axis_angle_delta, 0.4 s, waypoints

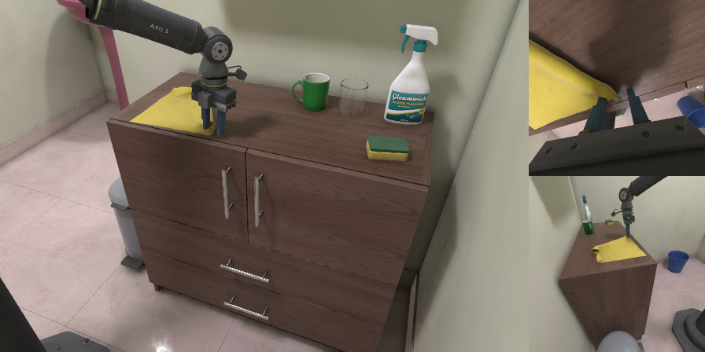R 541 -417 537, 0 9 -100, -17 -98 -9, 37. Camera -261 -879 1042, 75 29 -59, 36 -93 0

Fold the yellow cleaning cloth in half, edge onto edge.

position: 1.5 1.8 4.1; rotation: -0.46 -0.05 0.88 9.0; gripper: 4.3
